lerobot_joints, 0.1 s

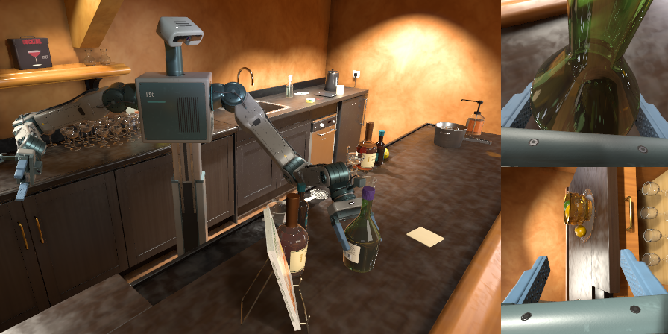R joints -7 72 125 29 -27 -59, 584 -392 198, 93 26 -27, -19 -29 -94, 78. L joints 34 38 79 24 -67 12, 747 604 97, 70 25 -67, 34 -94 0, 95. Torso joints 863. Camera 1561 273 662, -92 3 -38, 3 100 0
{"right_j1.pos": -7.1, "right_j2.pos": 72.1, "right_j3.pos": 125.3, "right_j4.pos": 29.5, "right_j5.pos": -26.6, "right_j6.pos": -59.4, "right_grip.pos": 71, "left_j1.pos": 33.9, "left_j2.pos": 38.1, "left_j3.pos": 78.6, "left_j4.pos": 24.5, "left_j5.pos": -67.5, "left_j6.pos": 11.8, "left_grip.pos": 86, "t1.pos": 863.1}

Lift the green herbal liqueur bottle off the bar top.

{"right_j1.pos": -8.3, "right_j2.pos": 73.4, "right_j3.pos": 125.5, "right_j4.pos": 25.8, "right_j5.pos": -25.5, "right_j6.pos": -16.5, "right_grip.pos": 49, "left_j1.pos": 38.4, "left_j2.pos": 37.8, "left_j3.pos": 84.1, "left_j4.pos": 24.6, "left_j5.pos": -74.2, "left_j6.pos": 8.6, "left_grip.pos": 77, "t1.pos": 863.6}
